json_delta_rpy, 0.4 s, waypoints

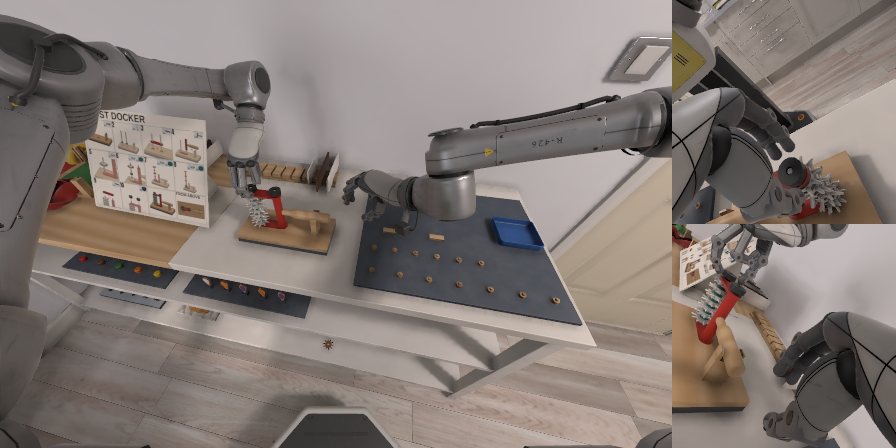R 577 -52 134, 31 28 -91, 66 62 42, 40, tips 14 23 134, 26 79 135, 7 79 136, -11 43 71. L 630 219 161, 0 1 -100, 100 -6 0, 40, tips 14 -23 134, 26 -79 136, 7 -79 135, -11 -43 71. Base. Head 0 46. Camera 137 0 531, 70 0 -72, 0 -100 0

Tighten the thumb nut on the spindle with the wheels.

{"right": {"position": {"x": -0.1, "y": -0.2, "z": 0.0}, "grip": 0.39, "thumb": {"thumb_x": 0.1, "thumb_y": -0.6, "thumb_z": 0.0}, "ring": {"ring_x": 0.0, "ring_y": 0.0, "ring_z": 0.1}}, "left": {"position": {"x": 0.6, "y": 0.5, "z": -2.5}, "rotation": {"roll": -0.6, "pitch": 0.1, "yaw": 8.0}, "grip": 0.39, "thumb": {"thumb_x": -0.2, "thumb_y": 0.3, "thumb_z": 0.0}, "middle": {"middle_x": 0.0, "middle_y": -0.5, "middle_z": 0.0}, "ring": {"ring_x": 0.0, "ring_y": -0.3, "ring_z": -0.7}}, "base": {"forward": 0.1, "left": 0.2, "turn_left": 0.0}, "head": {"pan": 0.1, "tilt": 0.0}}
